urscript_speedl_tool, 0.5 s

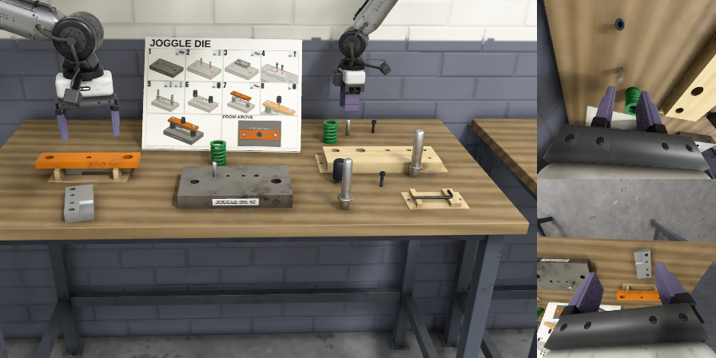R -324 411 1031, 0 100 0, -96 0 -27, 80. L 229 538 1562, 0 100 0, 12 0 -99, 34. Base. Camera 636, 1 44 90, 100 -2 0

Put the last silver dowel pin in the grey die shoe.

speedl(in_tool([-0.181, 0.060, 0.138, 0.00, 0.01, 0.03]), a=5) # right
rq_move(38) # right
speedl(in_tool([0.016, -0.011, 0.042, 0.01, 0.01, 0.07]), a=5) # left
rq_move(164) # left
set_base([0.000, 0.000, 0.000])
